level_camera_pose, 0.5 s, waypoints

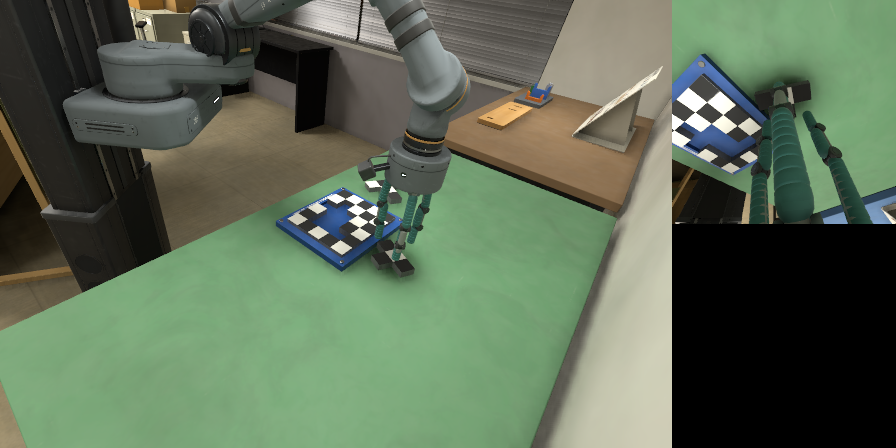R 159 423 527, -1 100 1, 81 1 -58, 61. Base. Camera 478, 6 60 80, 100 -9 0
R540606382499600501581501442061 B500500500

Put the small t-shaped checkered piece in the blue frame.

R540612381500600500581500441061
